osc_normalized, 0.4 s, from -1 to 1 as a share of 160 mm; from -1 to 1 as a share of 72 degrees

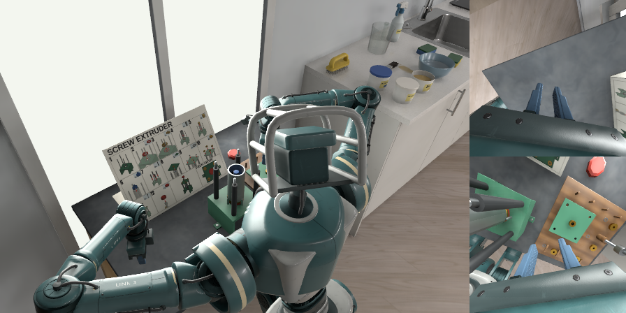R 361 -246 191, 0 0 -100, 63 -78 0, 42. L 352 271 84, 1 -1 -100, 84 -54 1, 22. Base. Camera -301 483 1090, 55 -49 -68, -65 -76 2

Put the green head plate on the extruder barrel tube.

[0.140, -0.242, -0.327, -0.001, -0.002, -0.227, 0.23, 0.000, 0.000, 0.000, 0.000, 0.000, 0.000, 0.60, 0.000, 0.000, 0.000]
